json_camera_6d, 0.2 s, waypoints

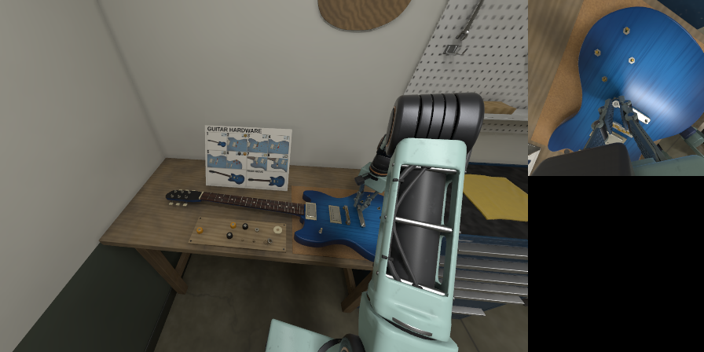R 398 117 769, 0 74 67, 63 52 -58, 14. Base. Head 15 42. Camera 687, 0 -74 -67
{"arm": {"position": [0.398, 0.117, 0.769], "rotation": [0.780, -0.419, 0.466, 0.626, 0.522, -0.579], "gripper": 0.014}, "base": [0.000, 0.000, 0.000], "head": [0.262, 0.733]}

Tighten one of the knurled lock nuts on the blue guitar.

{"arm": {"position": [0.398, 0.117, 0.769], "rotation": [0.781, -0.419, 0.463, 0.625, 0.523, -0.580], "gripper": 0.004}, "base": [0.000, 0.000, 0.000], "head": [0.261, 0.733]}
